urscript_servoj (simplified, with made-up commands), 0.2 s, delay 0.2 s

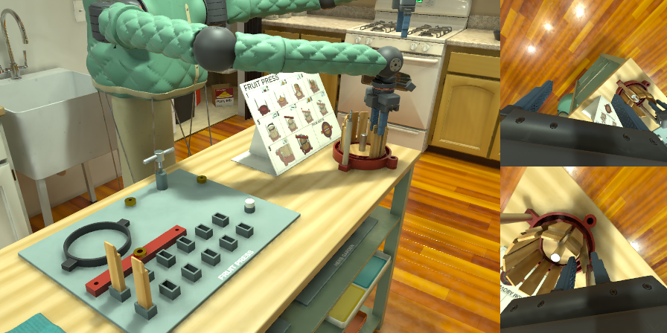R joints 89 10 -96 66 -88 83 -3, 927 101 129, 0 0 -100, 86 -51 0, 28. L joints 98 61 -82 91 93 -104 61, 810 492 362, 0 0 -100, 51 -86 0, 110. Torso joints 700. Base. Camera 1396 -1097 615, -57 69 -45, 77 63 0
right: servoj([1.5613, 0.1701, -1.6819, 1.1601, -1.5446, 1.4559, -0.0482])
right: rq_move(190)
left: servoj([1.7034, 1.0682, -1.4305, 1.5865, 1.6291, -1.8191, 1.0591])
left: rq_move(0)
set_torso([0.700])
set_base([0.000, 0.000, 0.0000])

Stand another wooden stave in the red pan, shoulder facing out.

right: servoj([1.6042, 0.1792, -1.6596, 1.1744, -1.5192, 1.4992, -0.0455])
left: servoj([1.7035, 1.0689, -1.4303, 1.5878, 1.6292, -1.8190, 1.0597])
